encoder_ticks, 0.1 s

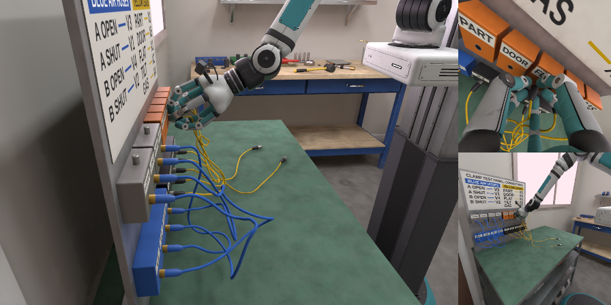R joints -29 51 93 42 -29 82, 772 308 274, 86 11 -50, -4 -96 -27, 26, tips 0 -22 147, 18 -6 146, 12 16 146, -12 17 146, -20 -7 146. Torso joints 889. Base. Camera 637 1001 520, 1 -90 -45, -100 -1 1
1713,2630,3108,2530,1713,2976,26,0,-22,147,18,-6,146,12,16,146,-12,17,146,-20,-7,146,889,0,0,2048

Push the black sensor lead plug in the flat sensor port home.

1713,2630,3108,2530,1714,2975,28,0,-23,147,22,-7,147,13,18,147,-13,18,147,-21,-7,147,889,0,0,2048
